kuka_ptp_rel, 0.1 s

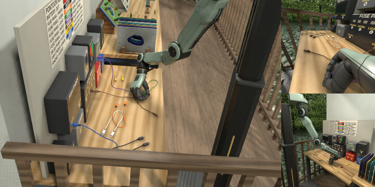R joints 38 22 43 31 -99 -96, 396 -125 -4, -44 21 -87, 44 90 0, 0, tips 23 42 127, 26 60 128, 8 52 83, -13 49 74. Torso joints 775. Base. Camera 80 1264 964, 20 -82 -54, -96 -28 6

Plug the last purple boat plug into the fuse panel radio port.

SET_thumb({thumb_x -0.4, thumb_y 1.1, thumb_z -0.2})
SET_index({index_x -0.2, index_y -1.4, index_z -0.6})
SET_middle({middle_x 0.0, middle_y 0.0, middle_z -1.4})
SET_ring({ring_x 0.0, ring_y 0.5, ring_z -1.0})
